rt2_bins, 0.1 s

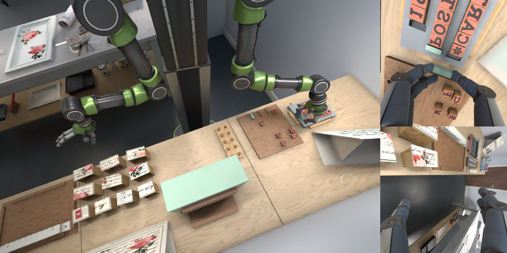R 218 -594 1083, 26 -72 -65, 22 -61 76, 126, tips 0 -75 146, 12 74 147, -12 74 147. L 224 591 921, -6 -3 -100, 89 44 -7, 26, tips 0 22 145, 12 -25 147, -12 -18 145. Base. Camera 611 -22 1799, -46 -2 -89, 15 98 -10

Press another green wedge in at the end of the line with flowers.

0 128 128 128 128 128 128 0 128 128 128 128 128 128 128 128 128 129 131 125 128 128 128 232 128 128 128 128 128 128 128 128 128 128 128 128
